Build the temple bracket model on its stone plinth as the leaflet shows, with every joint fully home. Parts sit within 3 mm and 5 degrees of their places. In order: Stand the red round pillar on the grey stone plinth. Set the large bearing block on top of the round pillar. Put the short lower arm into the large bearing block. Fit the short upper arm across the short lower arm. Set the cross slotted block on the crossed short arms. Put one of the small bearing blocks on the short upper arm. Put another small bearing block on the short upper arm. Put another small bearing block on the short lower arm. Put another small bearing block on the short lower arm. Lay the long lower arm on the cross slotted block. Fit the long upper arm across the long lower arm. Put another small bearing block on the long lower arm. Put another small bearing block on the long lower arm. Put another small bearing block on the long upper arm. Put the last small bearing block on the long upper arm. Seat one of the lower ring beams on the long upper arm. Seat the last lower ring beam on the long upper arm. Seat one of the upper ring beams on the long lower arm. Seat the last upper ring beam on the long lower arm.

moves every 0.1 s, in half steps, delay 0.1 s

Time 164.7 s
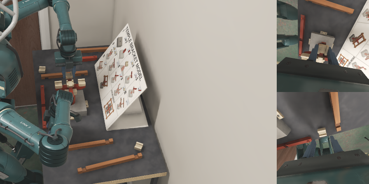C547 R439832487470595496513500401048e458758417 L454808547499600499597501524030e431754619

hold
hold
hold
R500508500 L500500500500500500515
R500520498500502500500 L500500500500500500512
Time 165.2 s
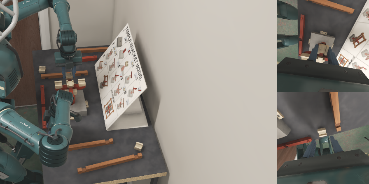C547 R439832487470595496513500401048e457758417 L454808547500600498597501524030e431754619

R500532498
R500538498
R500536500e508508510 L500492500
R500530500e506508508 L500482500
R500520500 L502472500
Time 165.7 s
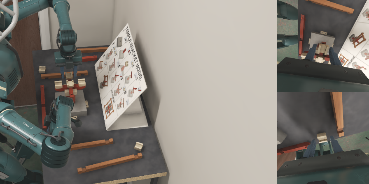C547 R439840487469595496513500401048e459761418 L454807547500600498597501524042e431754619

R500514500 L502466500
L500470500
R502504500 L498478502
L498486502
L500490500
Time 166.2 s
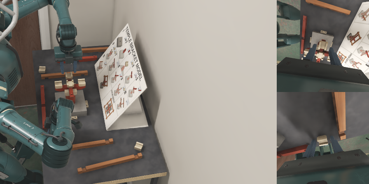C547 R439843487470595497513500401048e459763418 L454800547500600498597501524042e430750619

hold
hold
hold
R500500500500500500477 L488496499500500500492
L475490500
L455484500
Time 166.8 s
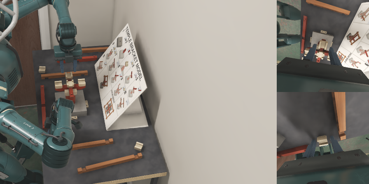C547 R439843487470595497513500401047e459763418 L453799547500600498597501524039e430749619

L439488498
L429514486498502498500
R500498500 L432544474495502493500
R498492500500500500493 L441570472495502493500
R498480500500500500504 L450582474494504490500
